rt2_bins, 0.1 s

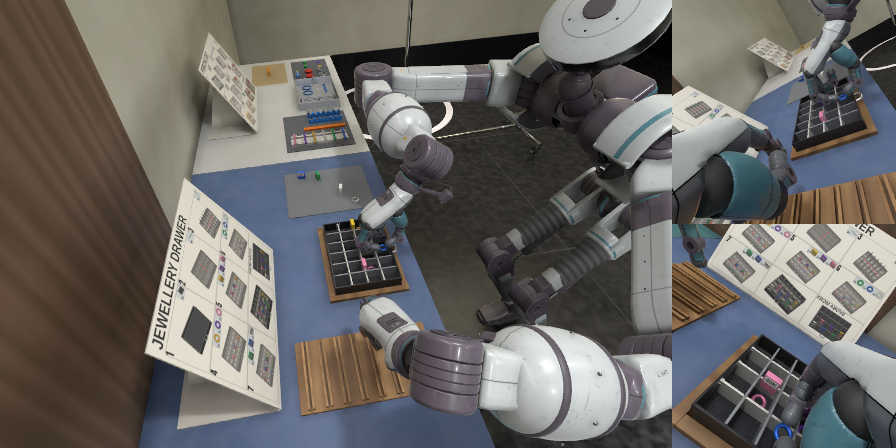R 703 96 37, 0 4 -100, 100 -4 -1, 5, tips 24 38 134, 27 73 136, 9 55 83. L 815 374 91, 5 -20 -98, -25 95 -20, 0, tips 45 -96 117, 40 -136 150, 7 -50 80. Base. Camera 966 719 742, -17 -71 -68, -96 28 -5

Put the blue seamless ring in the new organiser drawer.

0 128 128 128 128 128 128 255 128 128 128 128 128 128 128 128 128 128 128 128 128 128 128 255 128 128 128 128 128 128 128 128 128 128 128 128
